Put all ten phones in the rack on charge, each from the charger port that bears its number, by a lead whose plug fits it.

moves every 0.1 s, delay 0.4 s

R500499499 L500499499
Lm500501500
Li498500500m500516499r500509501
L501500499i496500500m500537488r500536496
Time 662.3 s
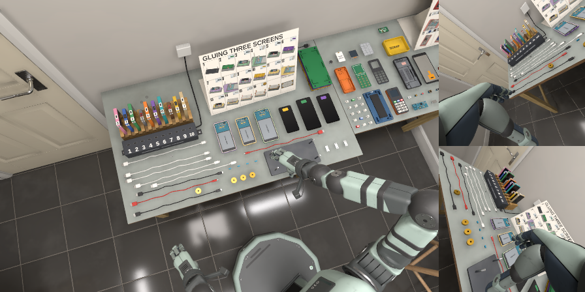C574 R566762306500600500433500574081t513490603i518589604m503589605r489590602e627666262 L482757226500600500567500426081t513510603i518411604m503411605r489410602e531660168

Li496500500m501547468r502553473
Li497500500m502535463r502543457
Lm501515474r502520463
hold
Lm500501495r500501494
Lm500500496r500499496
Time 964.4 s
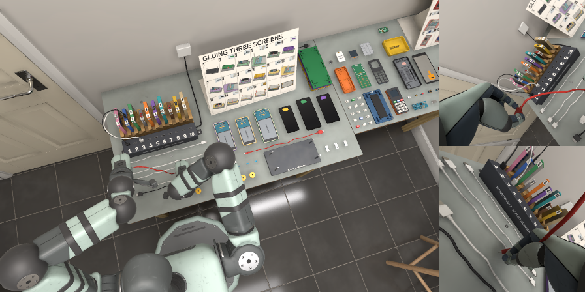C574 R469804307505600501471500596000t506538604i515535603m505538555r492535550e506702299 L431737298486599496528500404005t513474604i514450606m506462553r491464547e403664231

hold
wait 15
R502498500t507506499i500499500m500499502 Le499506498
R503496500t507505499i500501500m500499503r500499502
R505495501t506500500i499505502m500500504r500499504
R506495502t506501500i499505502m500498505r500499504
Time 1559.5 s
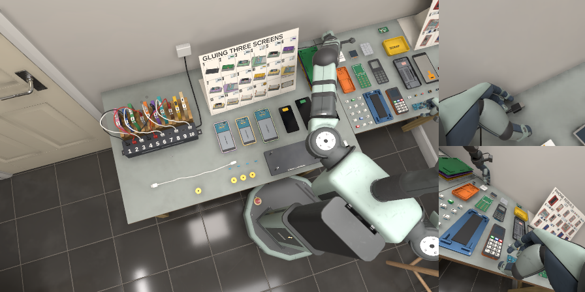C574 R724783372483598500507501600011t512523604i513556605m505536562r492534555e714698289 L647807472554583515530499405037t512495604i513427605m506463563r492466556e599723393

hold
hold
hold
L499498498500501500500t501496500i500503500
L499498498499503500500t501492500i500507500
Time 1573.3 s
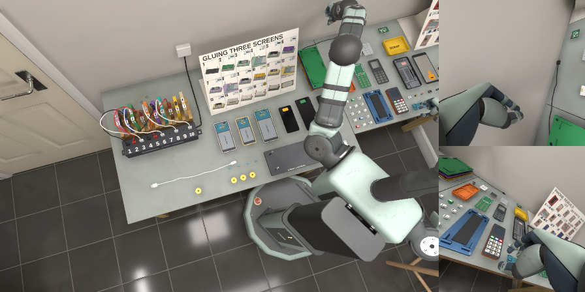C574 R724783372483598500507501600011t512523604i513556605m505536562r492534555e714698289 L619758460493600499492499400000t512469605i514456606m506463562r492466556e596681374

L477529495500490504500i499496500
L478528495500490503500t500501500i499496500
L478527495500490503500t501500500i499496500
L480527495500490503500i499496500
L482528496500490503500t500499500i499495500
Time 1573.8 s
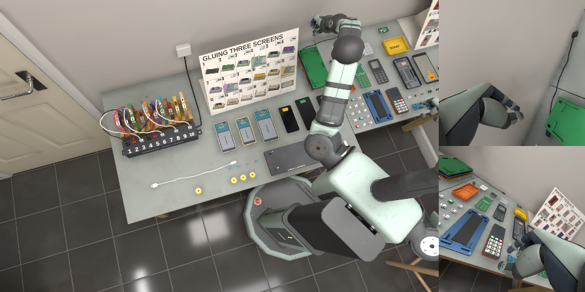C574 R724783372483598501507501600011t512523604i513556605m505536562r492534555e714698289 L610772458485599499510500400000t512470605i514455606m506463562r492466556e599684377

L486530497500491502500t500501500i500496500
L489532497500493502500t500504500i499491500
L492531497500496501500t500508500i499489500
L494528497t500510500i499487499
L497523497i500491499
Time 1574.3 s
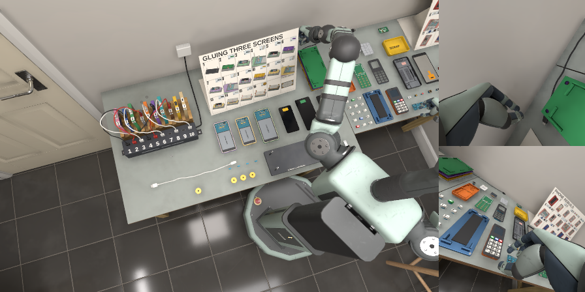C574 R724783372483598501507501600011t512523604i513556605m505536562r492534555e714698289 L598789456480598495529501404000t513470605i514455606m506463562r492466556e601695383

L499517498
L500510499
hold
hold
hold
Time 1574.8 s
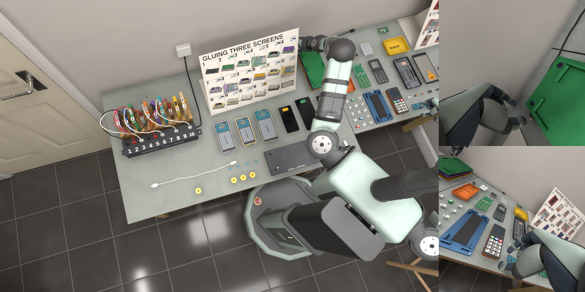C574 R724783372483598500507501600011t512523604i513556605m505536562r492534555e714698289 L596802455479598494532501405015t513480605i513441605m506463563r492466556e603703387

L500499498
L500501498
L501504498
L502505499
L502504499
L501503499
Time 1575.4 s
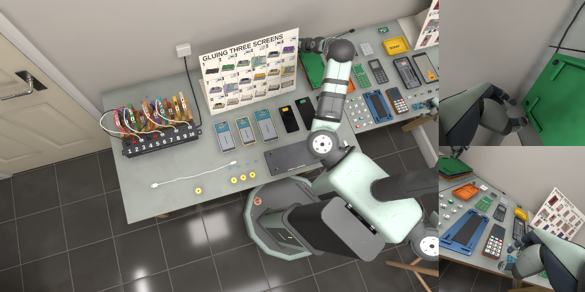C574 R724783372483598501507501600011t512523604i513556605m505536562r492534555e714698289 L596804455479598494532501405016t513481605i513440605m506463563r492466556e603705388

L500503498
L499503498
L499502499
L499502499
L500502499
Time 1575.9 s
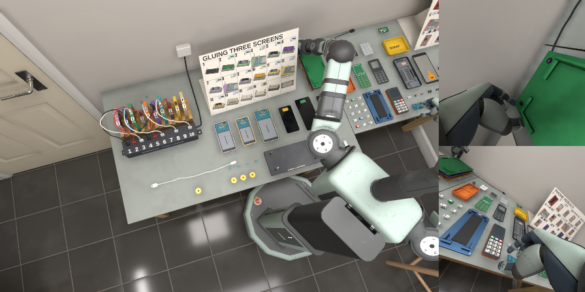C574 R724783372483598500507501600011t512523604i513556605m505536562r492534555e714698289 L597807455479598494532501405016t513481605i513440605m506463563r492466556e604707389

L499503498
L499502498
L499501498
hold
hold
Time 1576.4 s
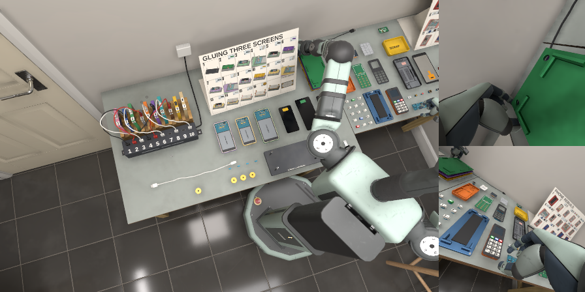C574 R724783372483598500507501600011t512523604i513556605m505536562r492534555e714698289 L596809456479598494532501405016t513481605i513440605m506463563r492466556e605709389

Lt500496500i499502500
Lt500494500i499504500
Li500504500
Li500505500
Lt501496499i501504499m500500499r500500499
Lt501491498i501508498m500500497r500500498
Lt501488497i502510497r500500497
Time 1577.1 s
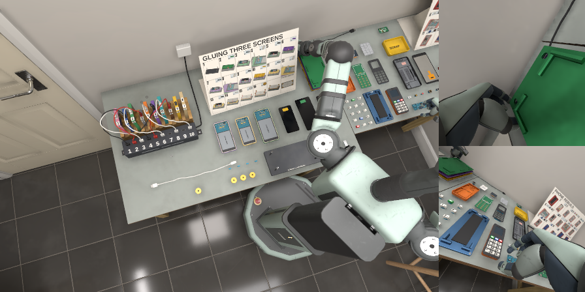C574 R724783372483598501507501600011t512523604i513556605m505536562r492534555e714698289 L596809455479598494532501405012t512477605i512443605m506463563r492466556e605709389

L500498498i501508498m500500497
Lt499506501i499496501m500500502r500500502
Lt499507501i498495502m500500502
Lt499508502i498494502r500500502
Lt500503501i500498501m499500501
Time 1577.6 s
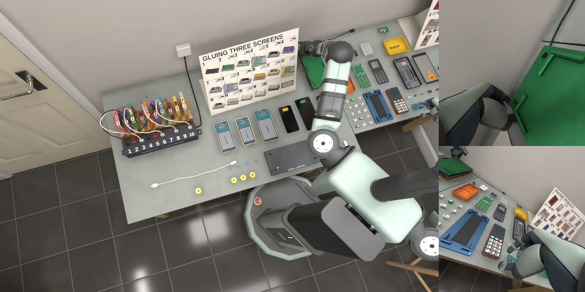C574 R724783372483598500507501600011t512523604i513556605m505536562r492534555e714698289 L596809455479598494532501405000t513469603i514450604m506463559r492466553e605709389

Lt501500500i500501500
Li500502499
L500501499m500500501
L500502499t500499500
L500503498
L499502499
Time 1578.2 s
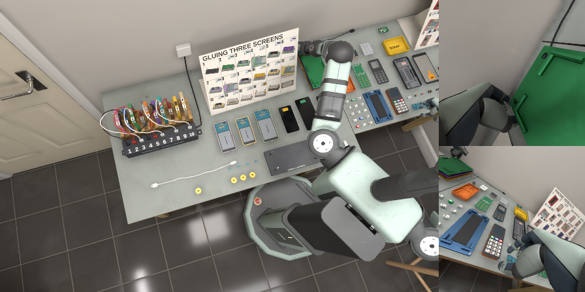C574 R724783372483598500507501600011t512523604i513556605m505536562r492534555e714698289 L596809455479598494532501405009t513476605i513445606m505463562r492466555e605709389

hold
Lt501497500i500502500
Lt501494500i501504500
Li501504500
Lt501493499i501504500
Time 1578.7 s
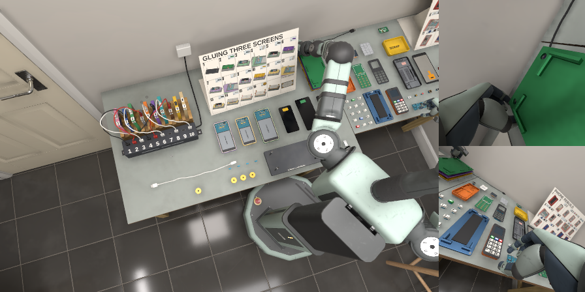C574 R724783372483598501507501600011t512523604i513556605m505536562r492534555e714698289 L597809455479598494532501405008t512475605i513447605m505463563r492466555e605710389

L498501499t501492499i500504500
Lt501492499i500505500
Lt501496499i500502499
Lt502491497i501506497m500500499r500500499
Lt502486495i502511495m500500497r500500497
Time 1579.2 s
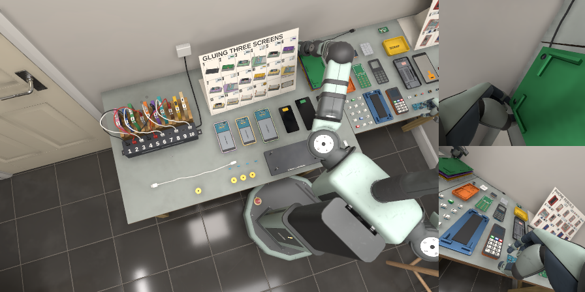C574 R724783372483598501507501600011t512523604i513556605m505536562r492534555e714698289 L597809455479598494532501405003t512473605i514451606m505463563r492466555e605709389

Lt502484494i502512495
Lt502485495i502511496m500500497
L499501499m500500497r500500498
Lr500500498
Lm500500497r500500498
